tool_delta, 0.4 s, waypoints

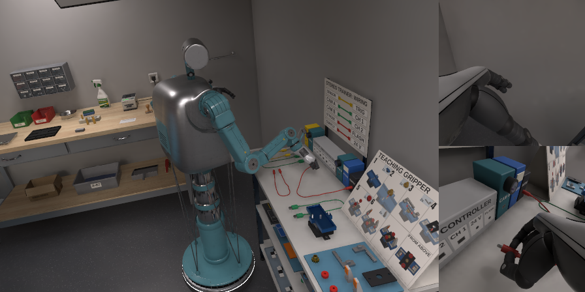R 373 892 1396, 37 89 26, 34 13 -93, 1, tips 18 35 106, 18 57 108, 6 45 63. L -24 670 1979, 62 70 -36, -51 0 -86, 96, tips 15 12 123, 21 -106 124, 4 -106 125. Base. Camera 933, -6 45 89, 99 13 0

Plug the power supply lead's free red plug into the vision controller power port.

R517513514492500522499t501508496i501492495m500500500 L500500500 B500500500
